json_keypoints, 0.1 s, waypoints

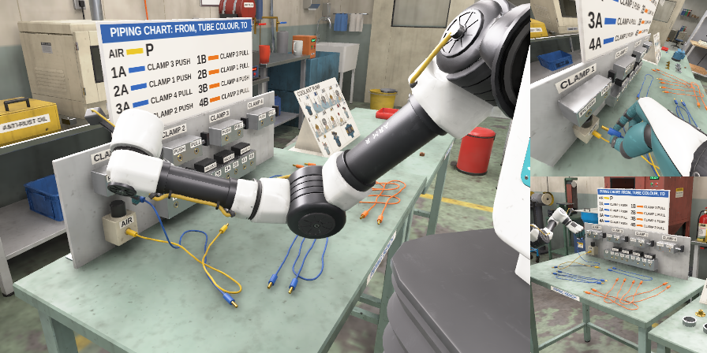R 473 -557 164, 36 -23 -91, -54 -84 0, 1, tips 15 35 124, 16 57 125, 7 45 63, -10 42 56, -22 42 51. Base. Camera 374 247 528, -18 -91 -38, -98 20 1
{"arm": {"points": [430.2, -529.6, 272.9, 479.2, -547.6, 164.3, 467.7, -565.5, 164.2], "thumb": [15.1, 34.7, 124.0], "index": [16.3, 57.2, 125.4], "middle": [6.6, 45.0, 63.5], "ring": [-9.8, 42.3, 56.0], "little": [-21.8, 42.0, 51.0]}, "base": [0.0, 0.0, 0.000]}

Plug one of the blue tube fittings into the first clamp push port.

{"arm": {"points": [434.5, -531.6, 279.7, 478.5, -549.5, 169.1, 466.8, -566.0, 168.9], "thumb": [16.1, 45.0, 121.1], "index": [17.8, 46.8, 121.9], "middle": [6.6, 44.9, 63.3], "ring": [-10.0, 41.8, 56.2], "little": [-21.5, 42.0, 50.9]}, "base": [-0.2, -0.2, 0.000]}
